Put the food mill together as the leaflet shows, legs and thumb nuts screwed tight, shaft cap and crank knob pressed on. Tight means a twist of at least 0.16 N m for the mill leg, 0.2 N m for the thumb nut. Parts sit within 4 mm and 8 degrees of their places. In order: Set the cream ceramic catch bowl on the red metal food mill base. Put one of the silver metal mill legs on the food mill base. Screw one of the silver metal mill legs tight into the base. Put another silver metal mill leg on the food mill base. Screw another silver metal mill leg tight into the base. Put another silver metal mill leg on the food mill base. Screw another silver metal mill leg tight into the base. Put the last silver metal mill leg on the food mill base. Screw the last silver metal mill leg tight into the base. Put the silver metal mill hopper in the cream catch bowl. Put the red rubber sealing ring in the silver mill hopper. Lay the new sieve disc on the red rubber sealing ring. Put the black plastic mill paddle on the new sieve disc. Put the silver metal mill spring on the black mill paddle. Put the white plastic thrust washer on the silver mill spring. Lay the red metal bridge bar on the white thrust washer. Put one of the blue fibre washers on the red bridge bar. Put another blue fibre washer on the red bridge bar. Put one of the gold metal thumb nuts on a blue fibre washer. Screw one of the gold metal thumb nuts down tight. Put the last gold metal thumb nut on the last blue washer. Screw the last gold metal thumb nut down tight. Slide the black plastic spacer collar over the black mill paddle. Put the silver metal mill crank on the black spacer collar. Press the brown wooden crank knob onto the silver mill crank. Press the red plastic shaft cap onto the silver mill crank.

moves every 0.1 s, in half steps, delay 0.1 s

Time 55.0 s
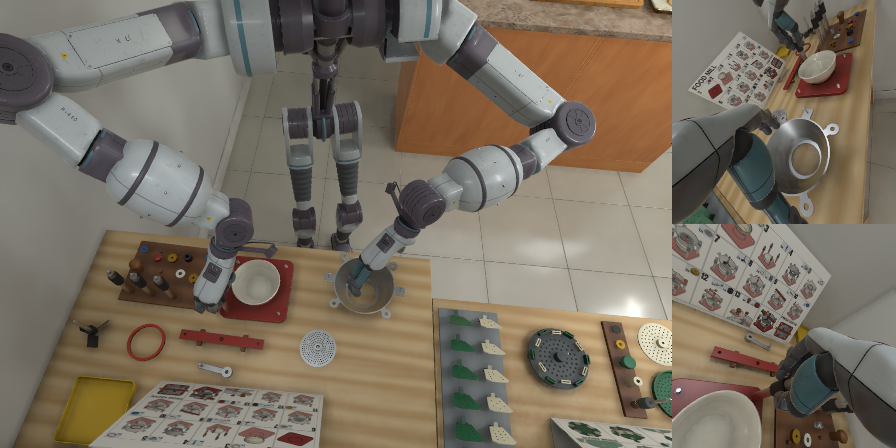C560 R434746334485598509451501413017t521538653i533575654m509576654e374615378 L538748355512599496576494565119t522528643i530356644m506356646e653688428

Rt503522493i499491497m499490496
R498498499500504500500t503524492i498490497m499489496
R498498499500508500500t503526491i498489496m500488495
R498498499500516500500t503527491i498488496
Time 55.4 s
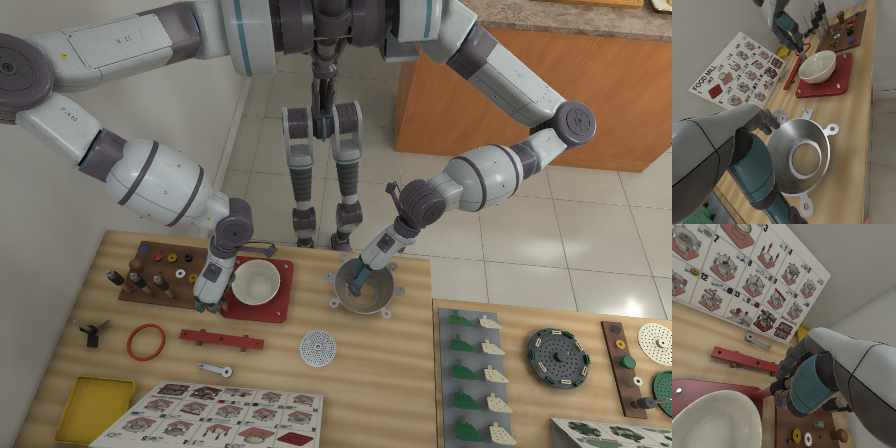C560 R433746335486599509449501414015t521539653i533575654m508575654e374615378 L538748355512599495576494565119t522528643i530356644m506356646e653688428

R498498499500524500500
R499498497499536502500
R499500497501546503500
R499500497501552503500
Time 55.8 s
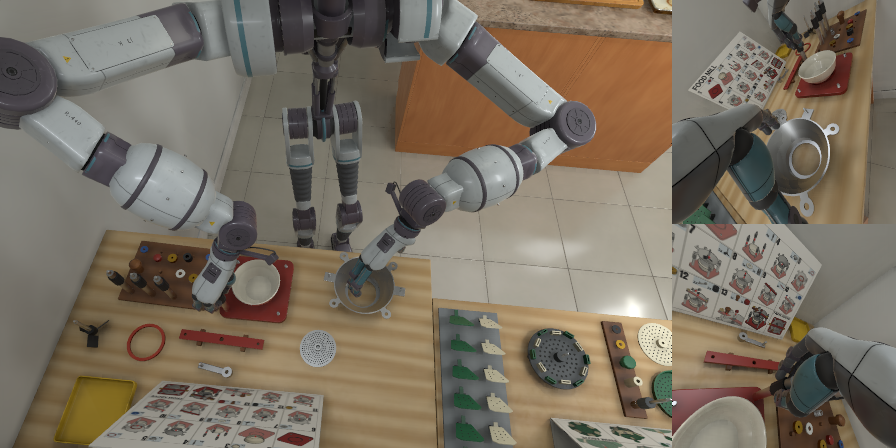C560 R433746335488599511434500425015t522539653i534575654m509575654e378617374 L538748355512599495576494565119t522528643i530356644m506356646e653688428

R497500497502556501500
R497500497502556501500
R497500497501556503500
R497500497501556503500e515518482
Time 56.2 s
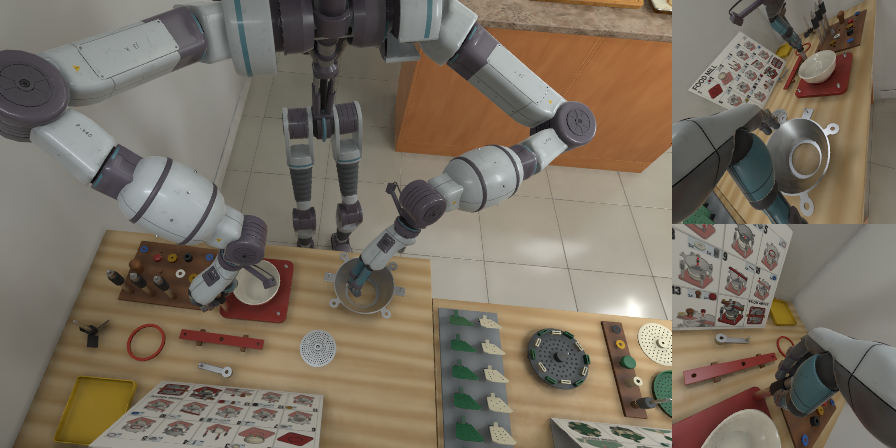C560 R433746334493599516411501455015t521539653i534574654m509575654e382619370 L538748355512599495576494565119t522528643i530356644m506356646e653688428

R499500497501556503500
R496500499502554501500
R496498499502554501500
R498498499502556501500
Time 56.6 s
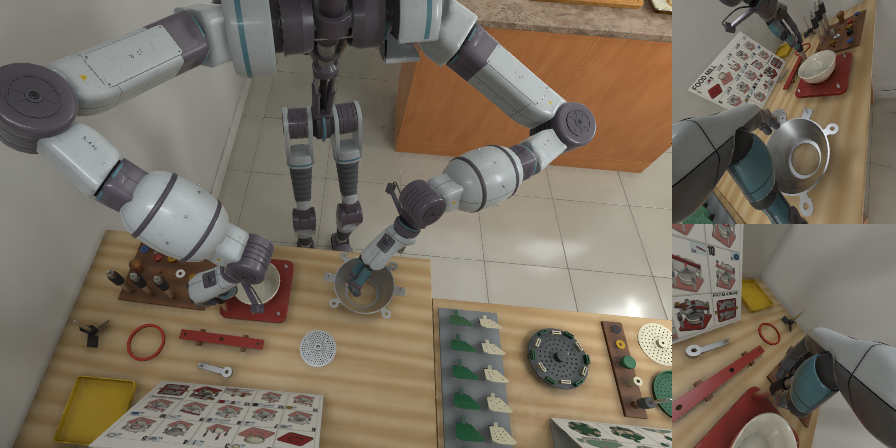C560 R433746334499598517400501491015t521540653i534574654m509575654e384622368 L538748355512599495576494565119t522528643i530356644m506356646e653688428

R498498499501556503500e502520494
R498498499501544503500
R498498499500524500500
hold
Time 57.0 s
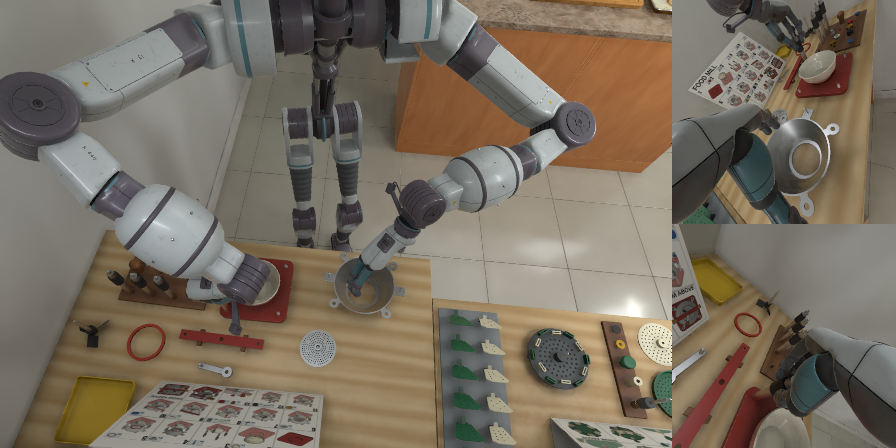C560 R433746334504598517403500525015t521540653i534575654m509576654e383625367 L538748355512599495576494565119t522528643i530356644m506356646e653688428

hold
R501500498502502501500t503520493i498491497m499491496e508492497
R501500498502496501500t501507498i499497499m500497499e513486494
R500500500500456500500t500499500i500501500m500501500e511474498
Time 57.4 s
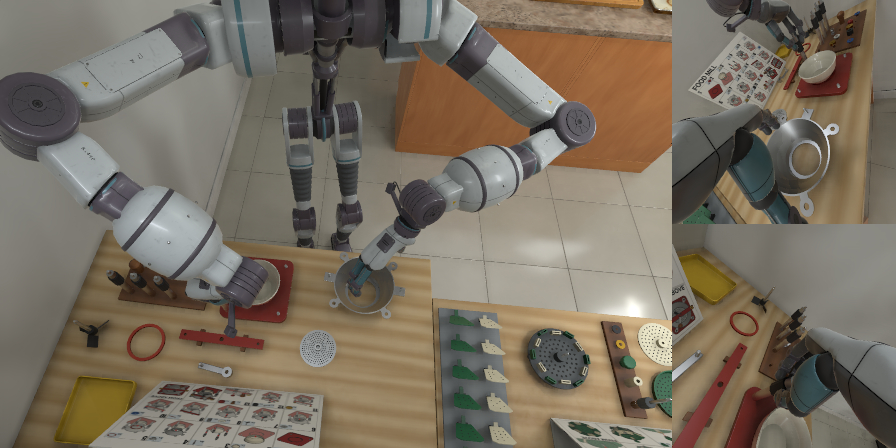C560 R433746334505598517404500527015t521540653i534575654m509576654e385624367 L538748355512599495576494565119t522528643i530356644m506356646e653688428

R502500501499408497500
R504498501499380497500i500501500m500501500
R503500503498374499500t500500499i500501500m500501500
R502500505496372499500t499498500i500503500m500503500
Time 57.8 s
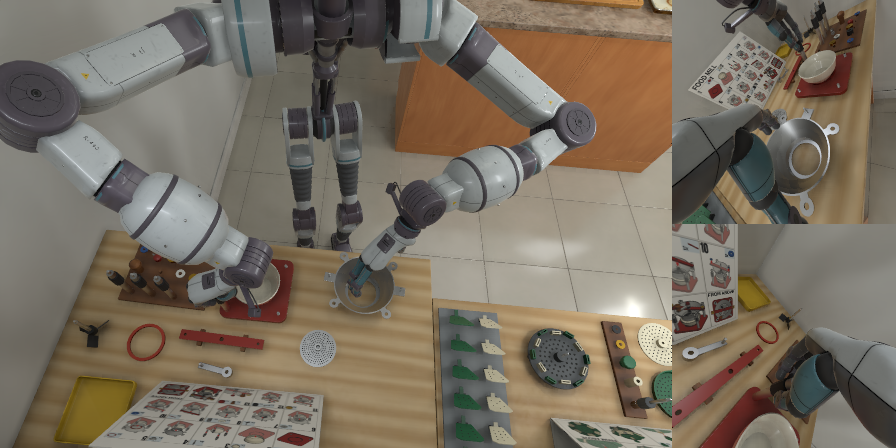C560 R433746334495598517406501466019t522537653i534576654m509578654e384617369 L538748355512599495576494565119t522528643i530356644m506356646e653688428

R502500507497380497500t499500500i500500501m500501500
R502500507499420497500i500501500
R500500506499464497500t501511497i499495499m500494498
R502502501499490497500t502522494i498490497m499489496
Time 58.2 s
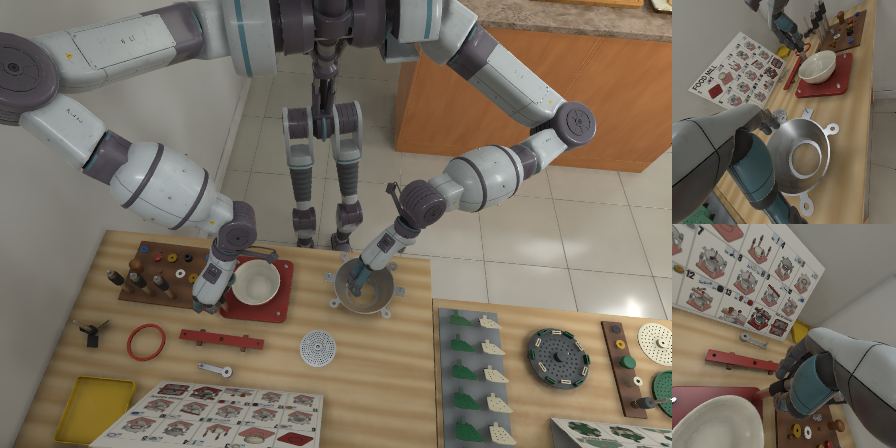C560 R433745335485598510448500414022t521536653i534577654m509579654e376613377 L538748355512599495576494565119t522528643i530356644m506356646e653688428

Rt502524492i498489496m499488495
R501500498i498488496m499491497
Rt503525492i498488496m500491497
Rt504526491i498487496m500490496
